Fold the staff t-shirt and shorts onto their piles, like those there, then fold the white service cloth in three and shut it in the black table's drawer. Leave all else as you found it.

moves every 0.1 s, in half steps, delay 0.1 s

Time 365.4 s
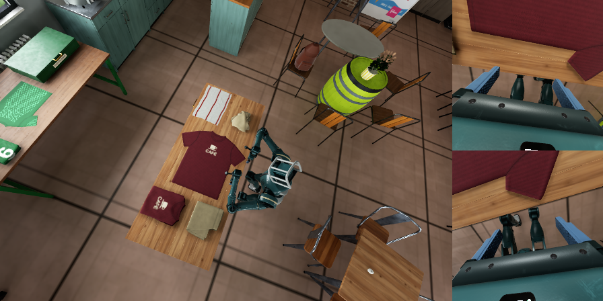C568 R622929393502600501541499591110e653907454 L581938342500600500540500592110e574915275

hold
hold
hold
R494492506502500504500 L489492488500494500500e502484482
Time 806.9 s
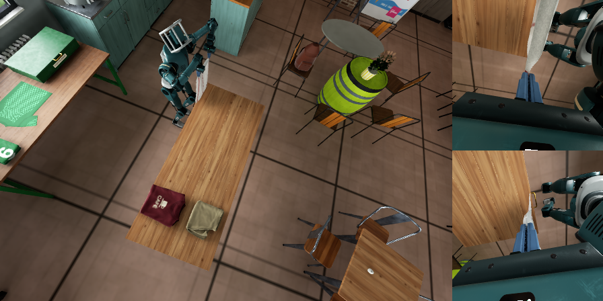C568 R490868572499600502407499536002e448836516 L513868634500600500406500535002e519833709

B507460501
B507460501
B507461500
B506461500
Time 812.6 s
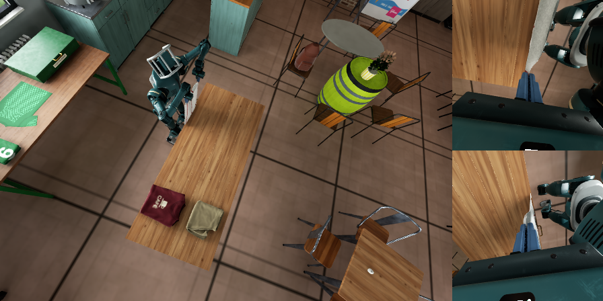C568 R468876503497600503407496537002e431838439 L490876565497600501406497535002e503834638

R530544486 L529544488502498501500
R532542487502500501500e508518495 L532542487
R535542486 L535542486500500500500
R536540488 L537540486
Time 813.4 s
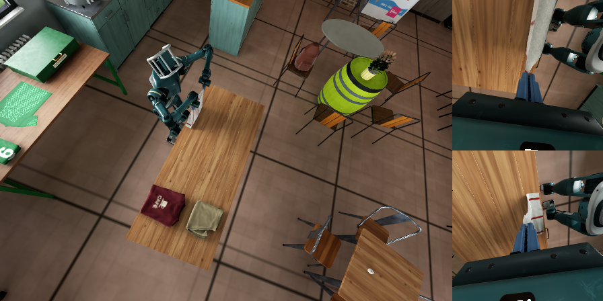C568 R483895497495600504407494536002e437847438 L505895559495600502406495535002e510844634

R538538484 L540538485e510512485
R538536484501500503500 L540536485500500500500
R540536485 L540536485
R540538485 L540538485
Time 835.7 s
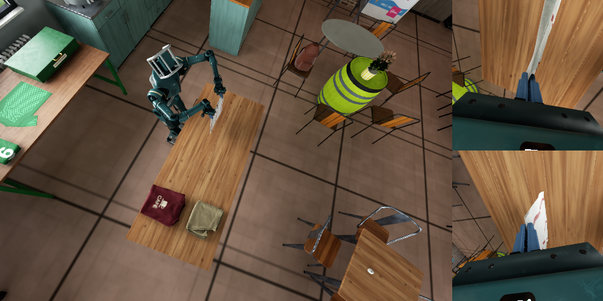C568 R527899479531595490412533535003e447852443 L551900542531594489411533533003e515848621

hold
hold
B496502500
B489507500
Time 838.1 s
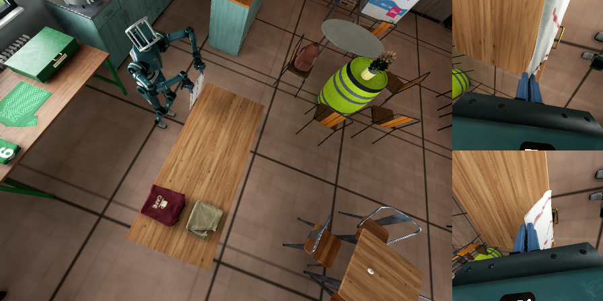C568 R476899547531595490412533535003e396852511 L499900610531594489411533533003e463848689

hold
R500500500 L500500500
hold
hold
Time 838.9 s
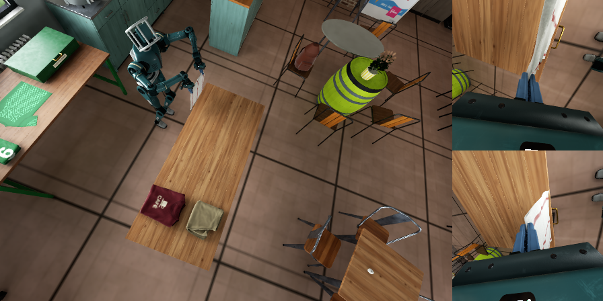C568 R476899547531595490412533535003e396852511 L499900610531594489411533533003e463848689

hold
hold
hold
hold
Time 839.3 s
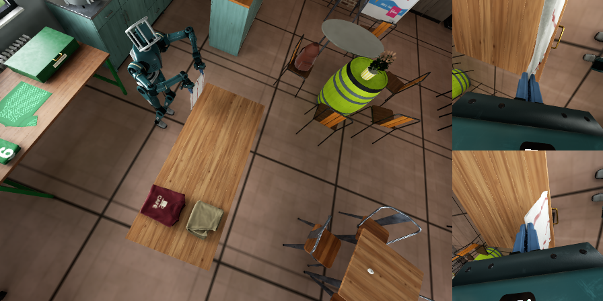C568 R476899547531595490412533535003e396852511 L499900610531595489411533533003e463848689

hold
hold
hold
hold
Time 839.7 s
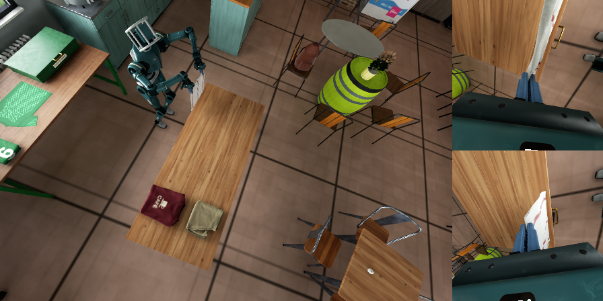C568 R476899547531595490412533535003e396852511 L499900610531594489411533533003e463848689

hold
hold
hold
hold
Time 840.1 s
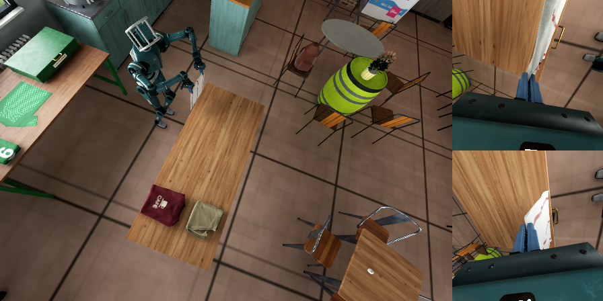C568 R476899547531595490412533535003e396852511 L499900610531594489411533533003e463848689

hold
hold
hold
hold
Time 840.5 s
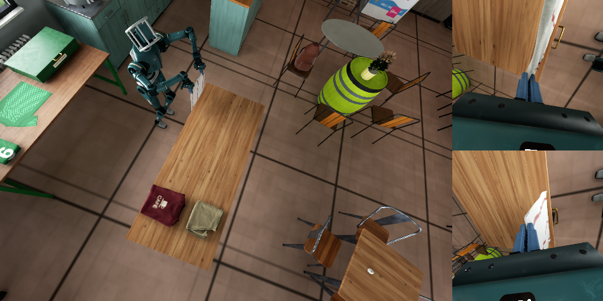C568 R476899547531595490412533535003e396852511 L499900610531594489411533533003e463848689

R499504502 L501504503
R500510504 L498508506
R499514509 L499514509
R500518512 L498516511
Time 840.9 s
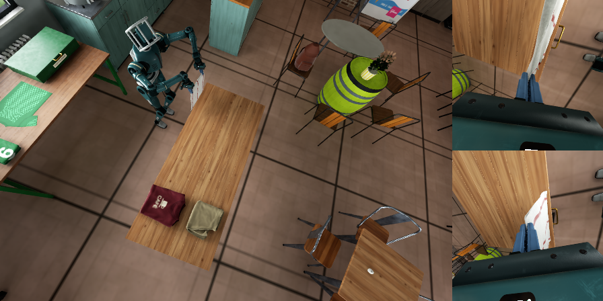C568 R476900548531595490412533535003e396852511 L499900610531594489411533533003e463848690

R501520513 L497518512
R501520513500498500500 L499518513499500497500
R499520513 L499518513
R499520513 L497516512
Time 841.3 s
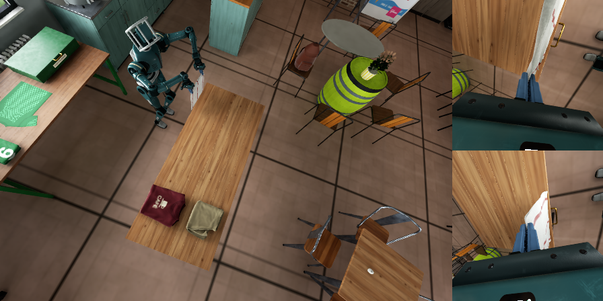C568 R476904550531595490412532535003e397854512 L499904613531594489412533533003e463850693

R501516510 L499512509
R503512507 L500512504
R503514502498500499500 L502516501498500499500
R507522497499500497500 L507520500
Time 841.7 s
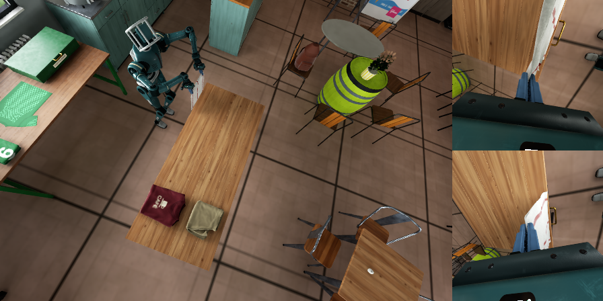C568 R476908553531595490412532535003e399855513 L499907615532594488412534533003e463852695

R512530496499500497500 L514530497499500497500
R519538493498500496500 L520536491499500494500
R523540491498500496500 L524540489
R526538488499500494500 L525538490498500496500e506512487
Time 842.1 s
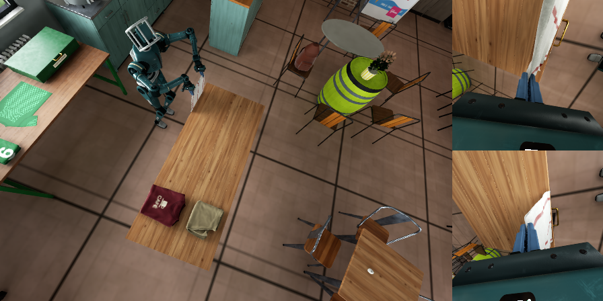C568 R478914552533594489413534534003e400858513 L501914614534593488413536533003e464855694

R529536488499500494500 L528536489497500493500
R531534489497500493500 L531534489497500493500
R531534489497500493500 L532534487499500494500
R532532487499500494500 L532532487499500494500
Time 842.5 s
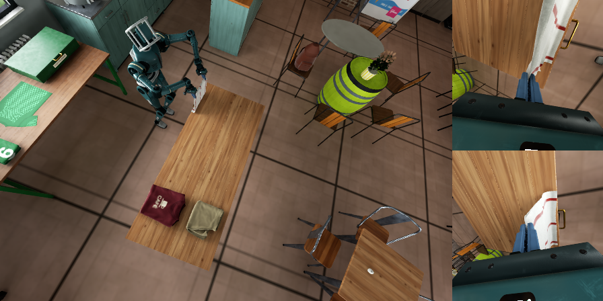C568 R484922549536592488414538534003e403862514 L507922612537592486414539532003e466858691

R534532488499500494500 L534530488497500493500
R535532489499500494500 L534530488
R534532488497500493500 L534532488498500496500
R534532488 L534532488497500493500
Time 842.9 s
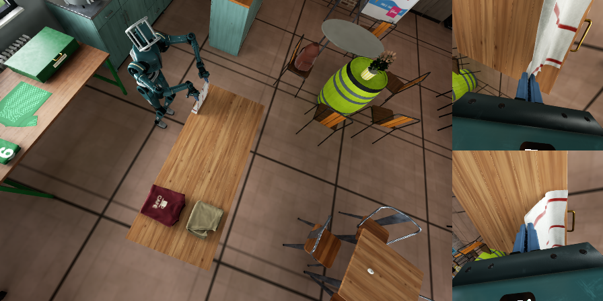C568 R492929547539591487415541533003e406867517 L514929609540590485415543532003e467863687

R533530485498500496500 L534532488
R532530487498500496500 L534532488498500496500
R532532487499500494500 L532532487
R532534487 L531532489500500496500
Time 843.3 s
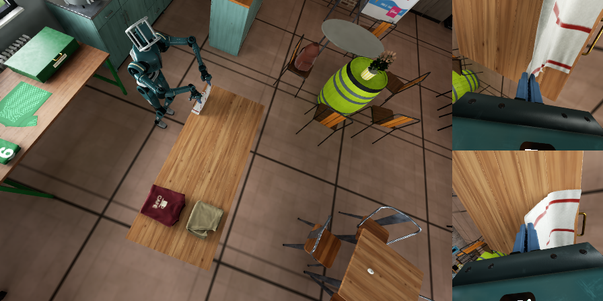C568 R499936544542590485417544533003e409872520 L522936606543589484417546531003e468868682

R532534487499500497500 L531532489
R531534489499500497500 L531534489499500497500e501518472
R531532489498500496500 L532532487498500496500
R531532489 L532532487
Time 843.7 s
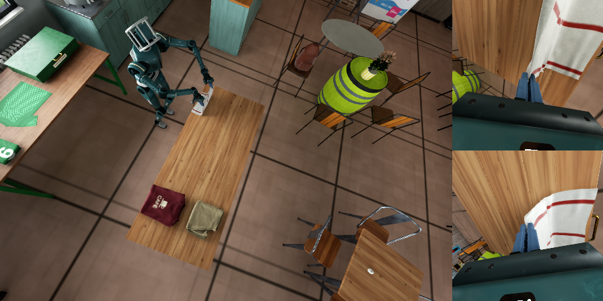C568 R506944541544589485417546533003e413877524 L529943604544588484417547531003e469873676

R532532487498500496500 L532532487498500496500
R532532487 L531532489
R525524490499500497500 L525526490
R518516495 L519518493499500497500
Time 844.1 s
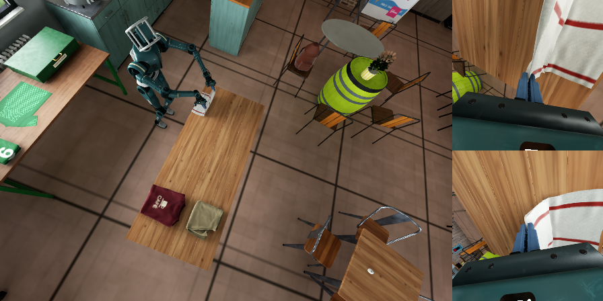C568 R513951539545588484418548532003e416883531 L536950601546587483419549530003e468879669

R509510496
L503502499
R500498500
hold
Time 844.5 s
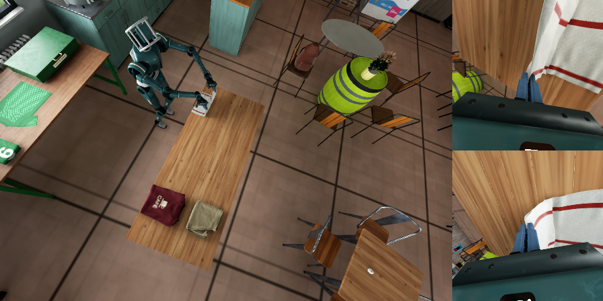C568 R515953538546587484419549532003e418885534 L538953600547586482419550530003e467882666

hold
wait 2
R503500499 L503498499
hold
hold
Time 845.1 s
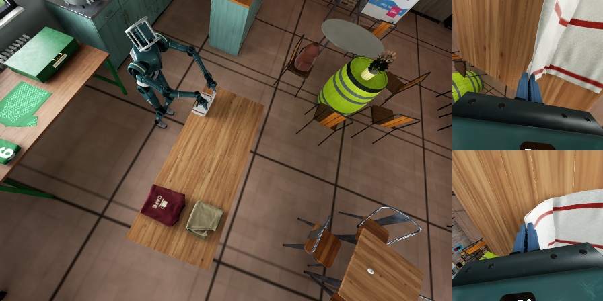C568 R515953538546587484419549532003e418885534 L538952600547586482419550530003e467882666

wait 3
L500500500
R497498501 L497498501
R492492502 L492496502
R483490504 L483496504
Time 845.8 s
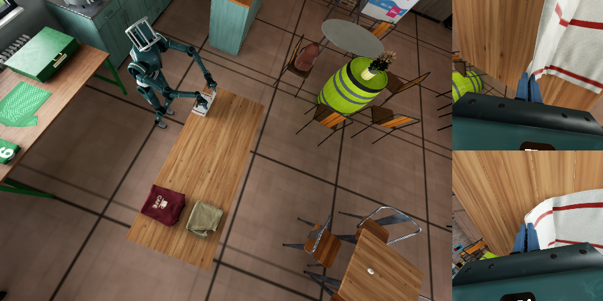C568 R515953538546587484419549532003e418885534 L538952600547586482419550530003e467882666

R474498507 L475500506
R470510510 L471508508
R472518511 L472518511
R475522510498500499500 L472524511
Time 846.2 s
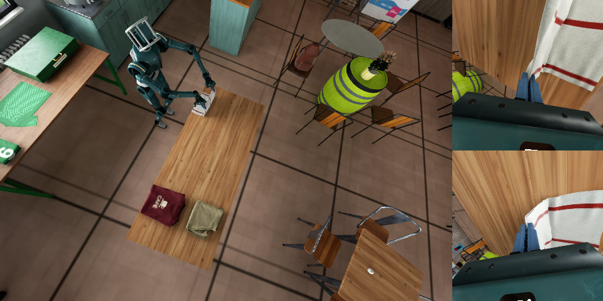C568 R510953539546587484419549532003e415883529 L533953601547586482419550530003e468880670

R475526510499500497500 L475526510e501500513
R477526509 L477526509
R476528508e494502491 L477526509498500499500
R477528509499500497500 L476528508499500497500
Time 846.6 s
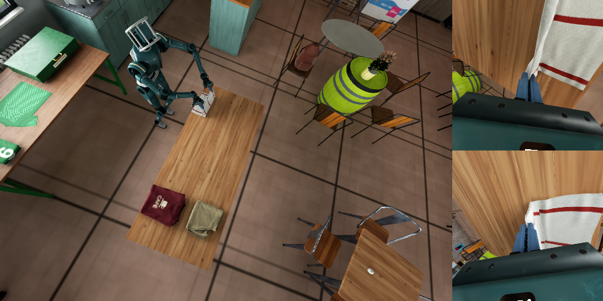C568 R505958541547587483419550532003e412885525 L528958603547586482419551530003e468881674

R477526509 L476528508499500497500
R476526508499500497500 L476526508
R477526509 L477524509499500497500
R477526509499500497500 L477524509
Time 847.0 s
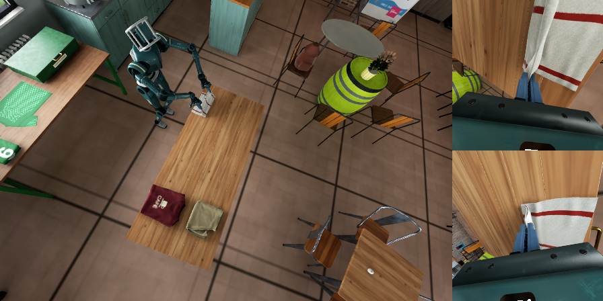C568 R500964543549586483420552531003e411886523 L523964605549585482420552530003e468883676

R477526509 L476526508499500497500
R476526508499500497500 L476528508499500497500
R476526508 L476526511499500497500
R476526508497500498500 L476526511498500496500
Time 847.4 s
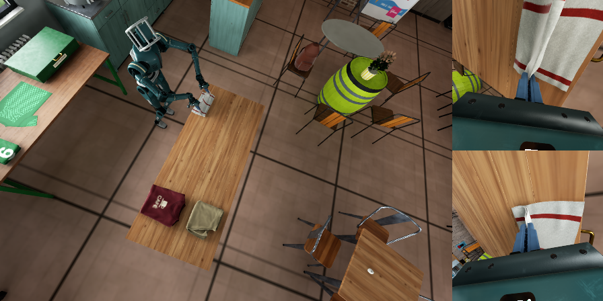C568 R495969545550585483421553531003e409889522 L518969607550584481421554530003e468885679

R477526509498500496500 L476526508
R477526509 L476526508499500497500
R476526508499500497500 L476526508499500497500e498512503
R476524508 L477526509
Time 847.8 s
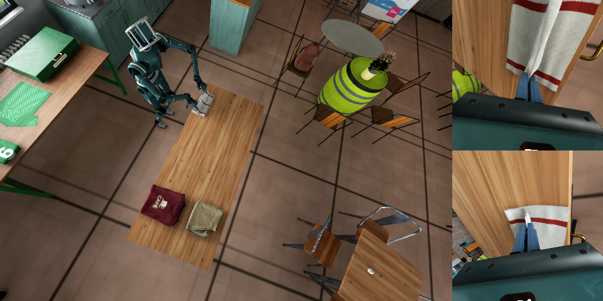C568 R490975547552584482422555530003e407892521 L512975609552583481422556529003e467889681

R475522510499500497500 L475524510498500499500
R476518508 L475520510
R479514508 L480514506
R485510505 L488508504
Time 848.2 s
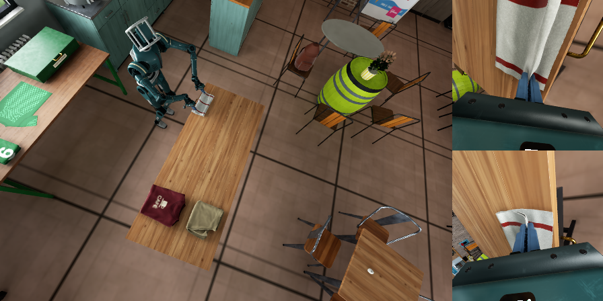C568 R484980549553583481423556530003e405895520 L507980611553582480423557529003e466892683

R493506503 L493504503
hold
hold
hold
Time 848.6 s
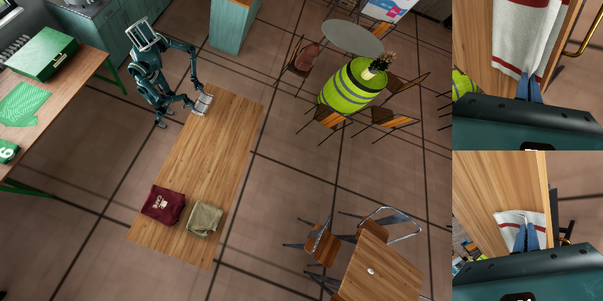C568 R482981550553583481423556530003e404896520 L505981612553582480423557528003e466893684

R500498500500500500514 L500500500501500498515
R500498500500500500505 L500500500501500498505
R498500499500500500509 L497498501500500500509
R498498499 L499496502
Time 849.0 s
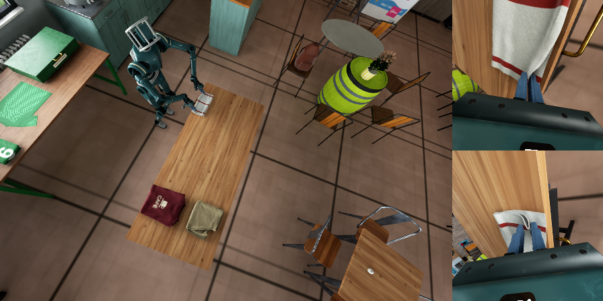C568 R482981550553583481423556530011e404896520 L505981612554582480423557529006e466893684

R497498501498500499513 L499494502498500499511
R497496501
R496498500 L499498502
R493498488 L503498514
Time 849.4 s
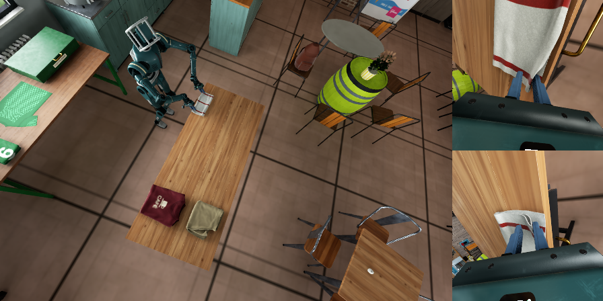C568 R482981550554582481423557530022e404896519 L505980612554582480423558528022e466892685

R488498474 L510498530
R479494456501500503500e476484471 L516494550502500501500
R471490446501500503504e470472462 L514488561502500501503
R470482457502500504500e470472465 L498480548501500503500
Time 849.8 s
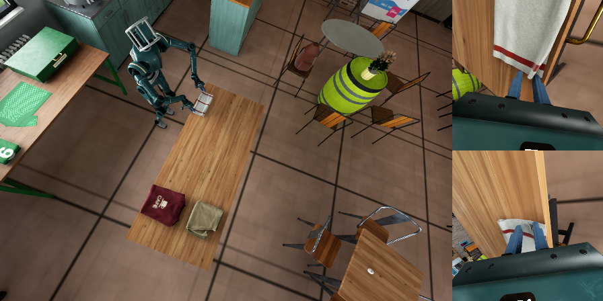C568 R478979543553583481423556530022e401894515 L507979620554582480423557529022e465891690

R473476476502500504495 L477476528502500504500
R475468491501500503500 L452470508502500504500
R475466498501502503494 L432470495501500503503e500482512
R477466502502502504504 L429474485501500503500
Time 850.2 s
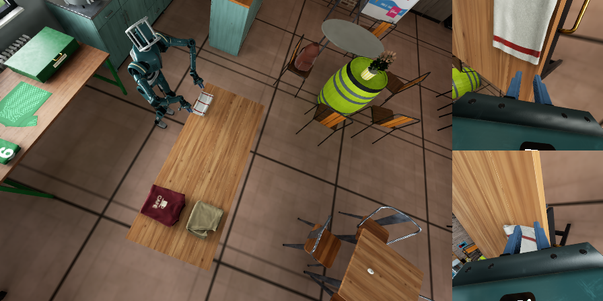C568 R472974538551584482422554530026e395889509 L500974625551584481422555529028e465887698

R481468504502500504490 L436482478502500504500
R487472506 L450494471
R490476508501500503500 L462506466501500503500
R492480509500500504500 L469516463501500503500
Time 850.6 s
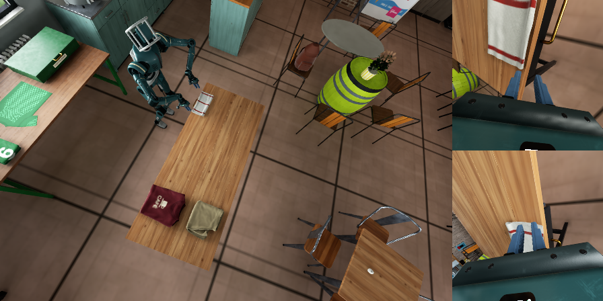C568 R468967539549585483421552531016e392884506 L487971620550585482421553530028e465886696

R495482511501500503497 L471522460
R496484517 L471532456501500503500
R497484519501500503500 L471540453501500503504e499532442
R500486522 L470552450e496534436
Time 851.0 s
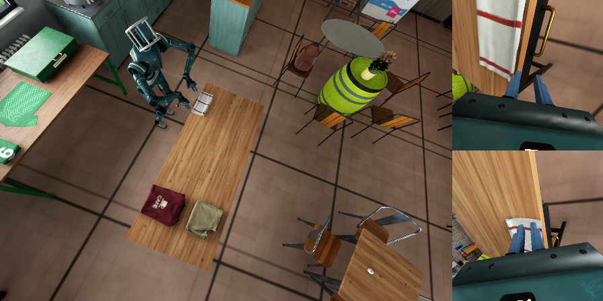C568 R467963542548586483420551532013e392882506 L481976611548586482420551530028e466891687

R505488522501500503497 L472558447502500501500e490542434
R504492519 L479550456501500503497
R505496515 L485538467
L492522483
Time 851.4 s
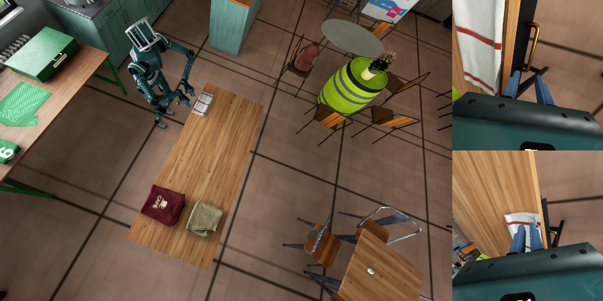C568 R468961547546587483419549532010e395881507 L475988601547587483419550530029e464899674

R502500501 L497508493
hold
hold
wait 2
L506508499
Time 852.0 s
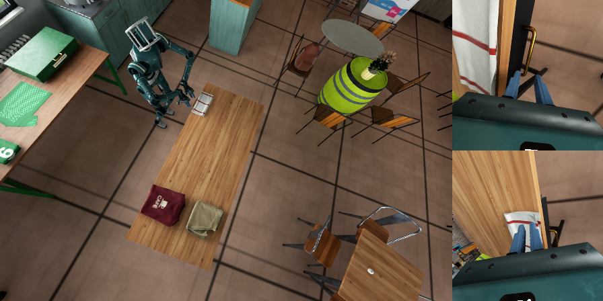C568 R468961547546587483419549532010e395881508 L475990599547587483419550530029e463902671

L509518496
L513528494
L519534493
L521538492
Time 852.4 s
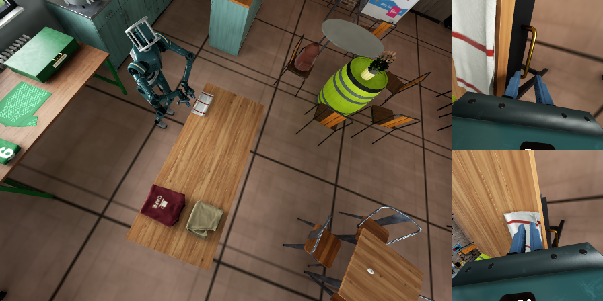C568 R468961547546587483419549532010e395881508 L477993599547587483419550530029e462904670

L520538491
L520538491
L520536491
L517530492
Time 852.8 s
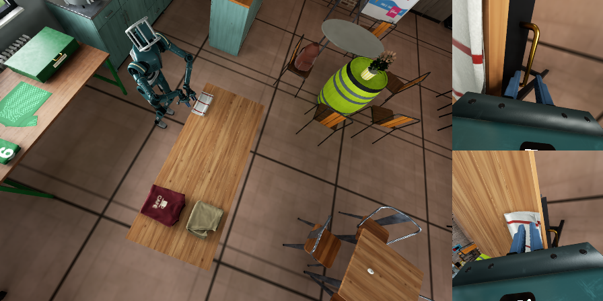C568 R468961547546587483419549532010e395881508 L481999597547587483419550530029e459908666

L512520496
L506510499
hold
L500500500
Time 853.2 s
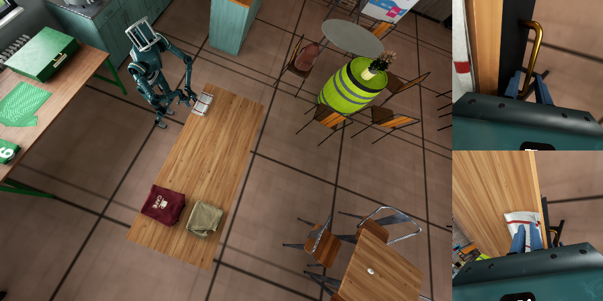C568 R468961547546587483419549532010e395881508 L484999596547587483419550530029e457911664

L500500500501500498493
hold
L500500500500500500500
hold
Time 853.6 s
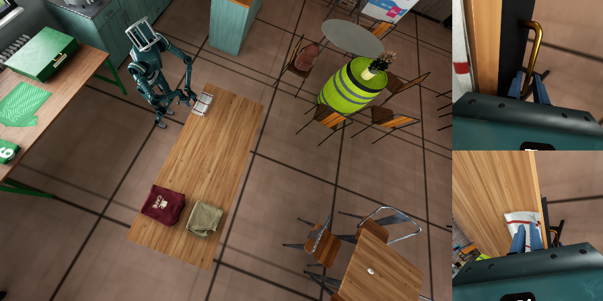C568 R468961547546587483419549532010e395881508 L484999596548586483419551530022e457911664

hold
L500500500500500500487
hold
hold
hold
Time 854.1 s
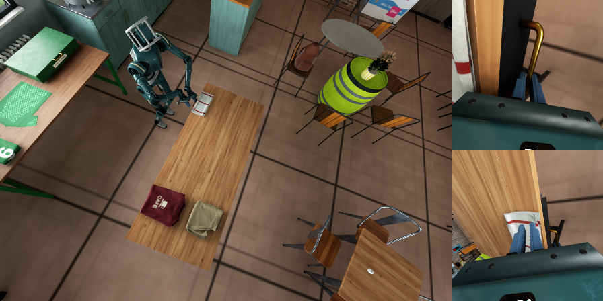C568 R468961547546587483419549532010e395881508 L484999596547586483419551530010e457911664

L497502501500500500495
L497502501500500500495
L497502501502502501495
hold
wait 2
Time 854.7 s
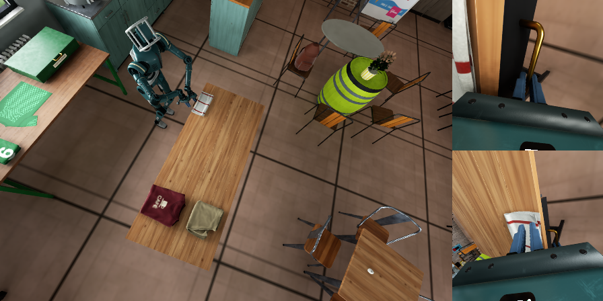C568 R468961547546587483419549532010e395881508 L484999596548586483419551530010e457911664

hold
L493502503
L485502505502502504500
L475502510503502507500
L464502515505502508500
L458502518505502510500
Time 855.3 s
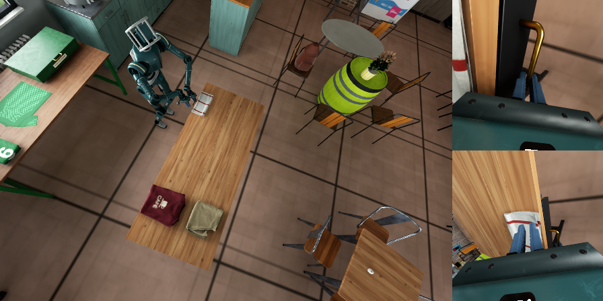C568 R468961547546587483419549532010e395881508 L482999597546587483418549530010e457911665

L456502517505502510500
L458502518506502509500
L458502518506502509500
L458502518507502512500
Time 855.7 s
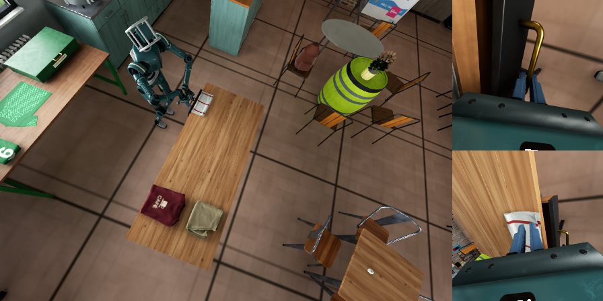C568 R468961547546587483419549532010e395881508 L473999600540590485415543531010e458911668

L458502518507502512500
L459502519506502509500
L459504519506502509500
L459504519508502510500
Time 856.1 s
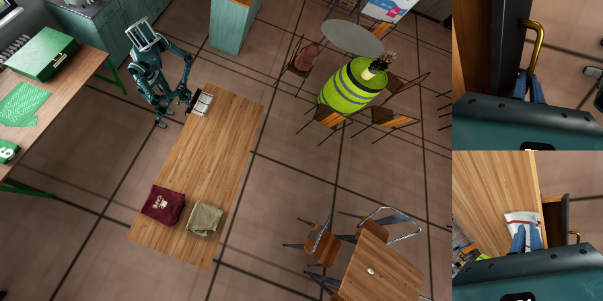C568 R468961547546587483419549532010e395881508 L465999603534593487413537532010e458912671

L458504518507502512500
L459504519507502512500
L459502519507502512500
L458502521506502509500
